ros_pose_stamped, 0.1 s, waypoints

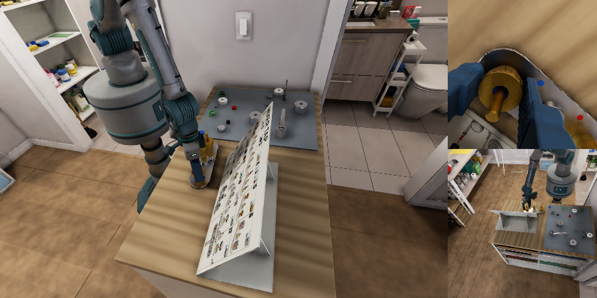R 436 -319 47, -1 0 -100, -51 86 1, 43. Base. Camera 694 -761 615, -23 68 -70, 97 24 -8
pose: {position: {x: 0.4357, y: -0.3194, z: 0.0473}, orientation: {x: 0.266, y: -0.964, z: -0.002, w: 0.002}}
gripper: {position: 0.0434}
base: {forward: 0.0000, left: 0.0000, turn_left: 0.000}

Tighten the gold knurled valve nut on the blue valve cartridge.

pose: {position: {x: 0.4413, y: -0.3166, z: 0.0469}, orientation: {x: 0.157, y: -0.988, z: -0.004, w: 0.000}}
gripper: {position: 0.0336}
base: {forward: 0.0004, left: 0.0007, turn_left: 0.000}
